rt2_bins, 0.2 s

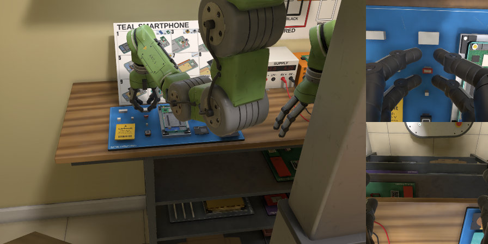R 237 -80 139, 0 0 -100, 0 100 0, 126, tips 18 -74 147, 18 74 147, -18 74 147, -18 -74 147. L 558 336 57, 17 0 -98, -4 -100 0, 12, tips 18 14 147, 18 -14 147, -18 -14 147, -18 14 147. Camera -478 405 691, 81 -16 -56, -18 -98 2

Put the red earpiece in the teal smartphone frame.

0 128 128 128 128 128 128 0 128 128 128 128 128 128 128 128 128 128 128 128 128 127 120 128 128 128 231 128 128 128 128 128 128 128 128 128 128 128 128
